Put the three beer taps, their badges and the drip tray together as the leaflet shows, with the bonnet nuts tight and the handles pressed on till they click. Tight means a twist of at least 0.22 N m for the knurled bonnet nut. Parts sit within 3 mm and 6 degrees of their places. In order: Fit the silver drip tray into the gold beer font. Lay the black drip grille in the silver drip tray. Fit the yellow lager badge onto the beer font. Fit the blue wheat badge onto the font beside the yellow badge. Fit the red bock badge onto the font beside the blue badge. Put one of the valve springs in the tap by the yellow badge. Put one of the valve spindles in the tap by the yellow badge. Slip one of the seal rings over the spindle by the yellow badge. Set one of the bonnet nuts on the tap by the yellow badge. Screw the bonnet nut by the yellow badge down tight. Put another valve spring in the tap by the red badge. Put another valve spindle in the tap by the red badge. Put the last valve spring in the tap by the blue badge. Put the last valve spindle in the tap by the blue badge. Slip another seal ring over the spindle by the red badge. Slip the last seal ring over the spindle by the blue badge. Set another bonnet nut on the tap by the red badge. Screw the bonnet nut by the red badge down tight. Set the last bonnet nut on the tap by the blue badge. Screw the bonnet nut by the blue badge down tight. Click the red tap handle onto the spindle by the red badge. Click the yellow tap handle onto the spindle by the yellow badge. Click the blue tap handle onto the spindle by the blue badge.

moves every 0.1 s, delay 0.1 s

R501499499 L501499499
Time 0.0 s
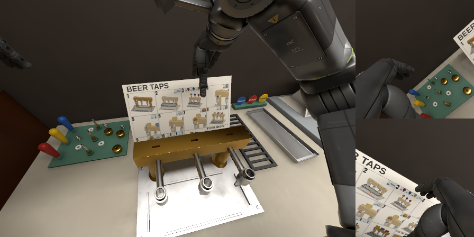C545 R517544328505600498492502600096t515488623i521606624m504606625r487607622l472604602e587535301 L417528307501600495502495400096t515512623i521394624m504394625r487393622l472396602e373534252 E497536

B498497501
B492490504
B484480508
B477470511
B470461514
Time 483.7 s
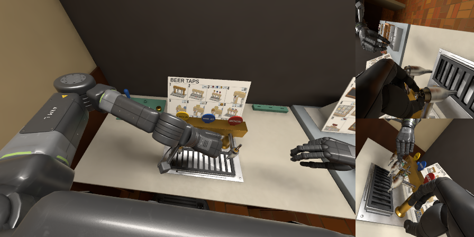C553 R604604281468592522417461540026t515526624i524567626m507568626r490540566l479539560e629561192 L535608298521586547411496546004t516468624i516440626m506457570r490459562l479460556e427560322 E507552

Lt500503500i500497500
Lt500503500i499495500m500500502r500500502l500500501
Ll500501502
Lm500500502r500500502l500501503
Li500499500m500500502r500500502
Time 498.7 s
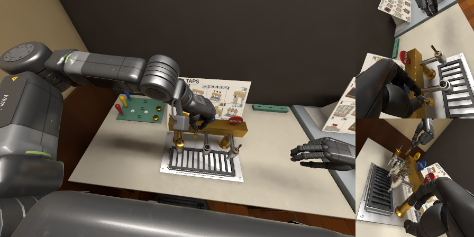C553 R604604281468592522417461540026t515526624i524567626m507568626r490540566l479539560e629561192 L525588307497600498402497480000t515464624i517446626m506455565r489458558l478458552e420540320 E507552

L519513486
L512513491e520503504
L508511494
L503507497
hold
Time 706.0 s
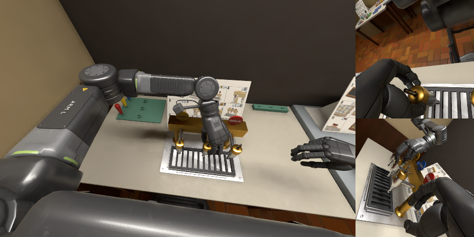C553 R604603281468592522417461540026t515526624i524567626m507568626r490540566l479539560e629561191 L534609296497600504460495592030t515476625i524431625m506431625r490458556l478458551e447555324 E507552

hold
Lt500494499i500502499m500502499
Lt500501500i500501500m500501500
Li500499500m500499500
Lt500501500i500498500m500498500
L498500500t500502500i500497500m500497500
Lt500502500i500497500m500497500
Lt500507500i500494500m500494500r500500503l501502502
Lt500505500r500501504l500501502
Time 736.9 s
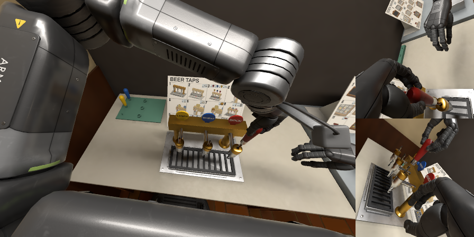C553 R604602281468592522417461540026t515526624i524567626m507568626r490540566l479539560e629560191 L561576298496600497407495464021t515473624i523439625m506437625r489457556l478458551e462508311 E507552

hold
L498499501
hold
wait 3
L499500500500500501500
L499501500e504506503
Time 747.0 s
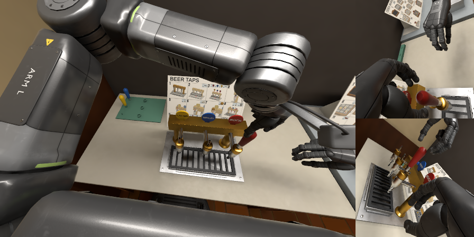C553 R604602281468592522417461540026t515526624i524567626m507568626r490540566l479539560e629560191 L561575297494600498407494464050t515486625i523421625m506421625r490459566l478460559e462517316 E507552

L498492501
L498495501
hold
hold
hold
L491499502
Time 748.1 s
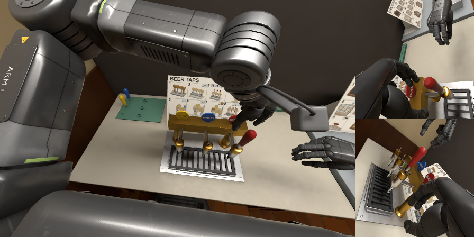C553 R604602281468592522417461540026t515526624i524567626m507568626r490540566l479539560e629560191 L550570300495600497406495466050t515486625i523421625m506421625r490459566l478460559e451517317 E507552

L458501514500504500500e455509501
L457503515500504500500
L456506516500504500500
L455508517500503500500
L456509517500503501500
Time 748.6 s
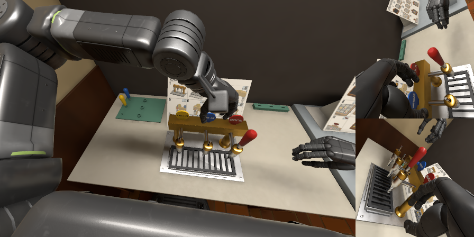C553 R604602281468592522417461540026t515526624i524567626m507568626r490540566l479539560e629560191 L530572307496600498404495473050t515486625i523421625m506421625r490459566l478460559e429523318 E507552

L458509516499504501500e457516489
L460508517
L459508518
L460508521
L461508523
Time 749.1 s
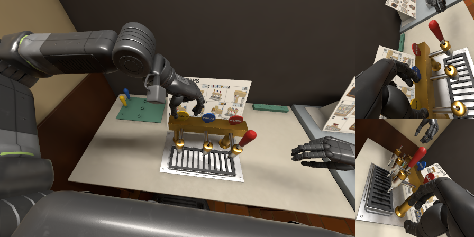C553 R605603281468592522417461540026t515526624i524567626m507568626r490540566l479539560e630560191 L510577316495600498403495476050t515486625i523421625m506421625r490459566l478460559e407532312 E507552

L463508526
L465509526
L466509527
L466510528500499500500e479510482
L466510530500497500500
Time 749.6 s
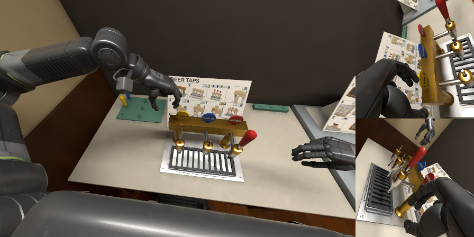C553 R605603281468592522417461540026t515526624i524567626m507568626r490540566l479539560e630560191 L493581328495600498403495476050t515486625i523421625m506421625r490459566l478460559e392541303 E507552

L468510531500496500500
L469511533500495500500
L470512534500494500500
L471512535500494501500
L471512534500495501500
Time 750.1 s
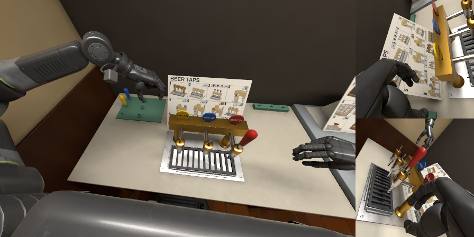C553 R605602281468592522417461540026t515526624i524567626m507568626r490540566l479539560e630560191 L478586344496600497405495469050t515486625i523421625m506421625r490459566l478460559e385545297 E507552

L471513533500495500500
L470514532501494500500e496504495
Re500499500 L470514531501494500500
L470514531501494500500
L470516530500494500500
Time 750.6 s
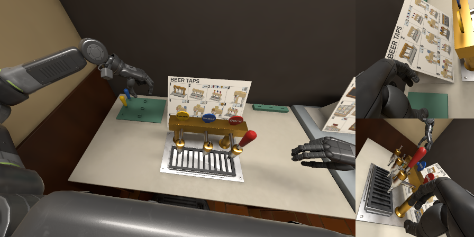C553 R605603281468592522417461540026t515526624i524567626m507568626r490540566l479539560e630560191 L463594360496600497408495460050t515486625i523421625m506421625r490459566l478460559e384548295 E507552

L470514531500494500500
L469517530500494500500e502503503
L468518529500493500500
L468517528501493501500
L468517527501493501500
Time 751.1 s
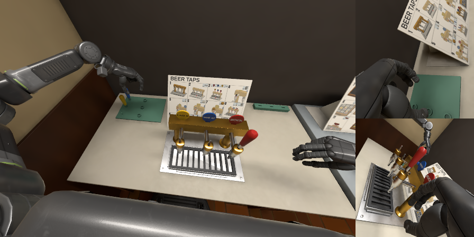C553 R605602281468592522417461540026t515526624i524567626m507568626r490540566l479539560e630560191 L448601375496600496413495450050t515486625i523421625m506421625r490459566l478460559e384550295 E507552

L468517525501494500500
L467517523500494500500
L465516522500494500500
L464516521500495500500
L463517520500495500500
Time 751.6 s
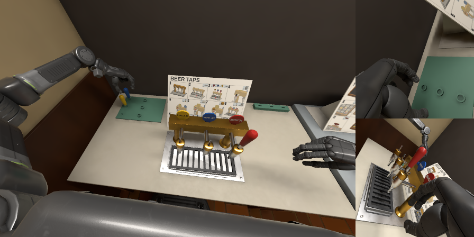C553 R605602281468592522417461540026t515526624i524567626m507568626r490540566l479539560e630561191 L431609387497600496419495442050t515486625i523421625m506421625r490459566l478460559e386555298 E507552

L464519519500495500500e509506508
L469521516501496501500
L476521513501497501500
L485519508
L491514505
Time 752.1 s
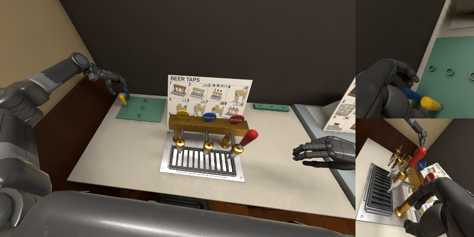C553 R605602281468592522417461540026t515526624i524567626m507568626r490540566l479539560e630560191 L417618395497600496423495437050t515486625i523421625m506421625r490459566l478460559e391559302 E507552

L496508502
hold
hold
L499499500
hold
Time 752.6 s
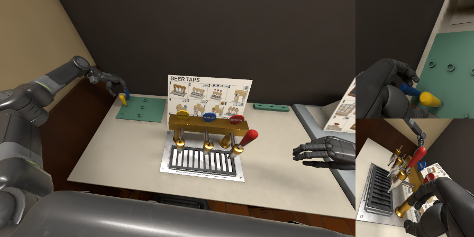C553 R605602281468592522417461540026t515526624i524567626m507568626r490540566l479539560e630560191 L415622396497600496423495436050t515486625i523421625m506421625r490459566l478460559e392561303 E507552

hold
L500501501t500497500i500501500m500501500
L500503501t500493499i500503500m500503499r500500498l501500499
L500506500t500498500i500501500m500501500r501500500l501500501
L500508499m500501500
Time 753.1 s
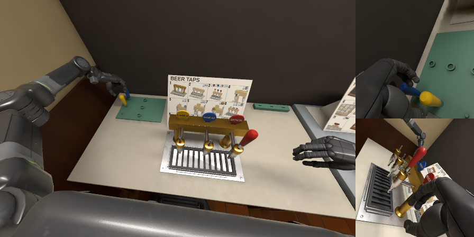C553 R605602281468592522417461540026t515526624i524567626m507568626r490540566l479539560e630560191 L415623396496600496423495436044t515482624i523423625m506423625r490459565l479461559e393561303 E507552

L499509499r500500501
L499510499
L499510500
L500511500
L500511501
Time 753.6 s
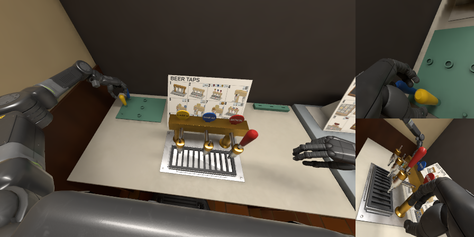C553 R605602281468592522417461540026t515526624i524567626m507568626r490540566l479539560e630560191 L414628396497600496423495436046t515483625i524422625m506423625r490459566l479461560e393563303 E507552

L500510501
L500509501
L500508500
L499506500
L499504500
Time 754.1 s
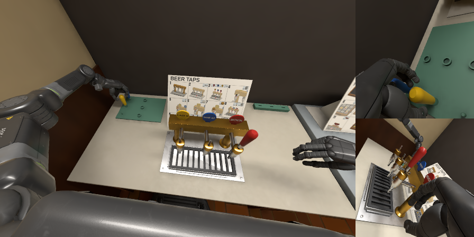C553 R605602281468592522417461540026t515526624i524567626m507568626r490540566l479539560e630560191 L415633396497600496423495436046t515483625i524422625m506423625r490459566l479461560e395566304 E507552

hold
hold
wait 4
L500499499
hold
hold
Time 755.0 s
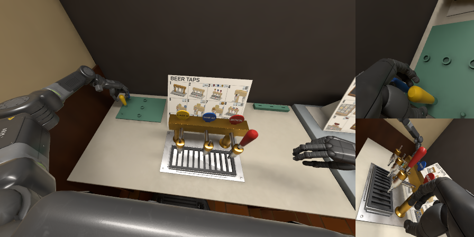C553 R605602281468592522417461540026t515526624i524567626m507568626r490540566l479539560e630560191 L414633396497600496423495436046t515483625i524422625m506423625r490459566l479461560e395567304 E507552

hold
Lt500495500i500505500m500505500
hold
L500500500t500495500i500505500m500505500
Lt500495500i500505500m500505500
Lt500496500i500505500m500505500
